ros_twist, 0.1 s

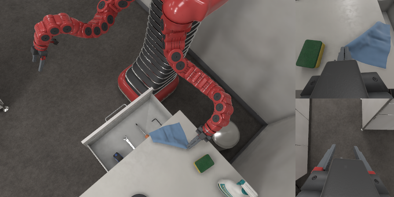R 734 -223 285, 48 -4 -87, -8 -100 0, 60. L 370 659 208, 69 2 -72, 3 -100 1, 2. Camera 739 561 1395, -29 -21 -93, -75 66 9

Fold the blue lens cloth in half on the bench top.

right_twist: {linear: {x: 0.000, y: 0.000, z: 0.000}, angular: {x: 0.00, y: 0.00, z: 0.00}}
right_gripper: {position: 0.060}
left_twist: {linear: {x: -0.004, y: 0.011, z: -0.003}, angular: {x: 0.00, y: 0.00, z: 0.00}}
left_gripper: {position: 0.000}
